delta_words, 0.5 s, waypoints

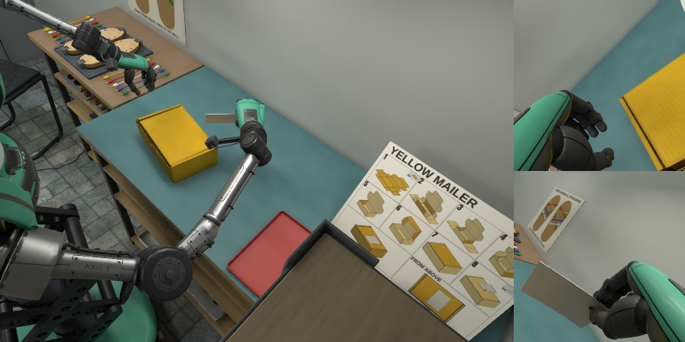R 16 637 730, -7 76 64, -7 -64 76, 0, tips 15 42 124, 21 53 125, 4 52 125, -12 47 122, -28 49 109. L -293 671 868, 5 100 3, -81 6 -59, 23, tips 15 -28 124, 21 -65 125, 4 -66 125, -12 -66 121, -28 -68 109. Base. Camera 826, 7 76 64, 100 -10 0

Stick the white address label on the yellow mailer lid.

R left 79 down 18 away 13 tipaway 13 ccw 17 tipleft 4t501517493i499489495m501492496l500501500 L right 10 down 5 near 13 tipaway 0t500500500i500499500m500500500r500500500l500500500
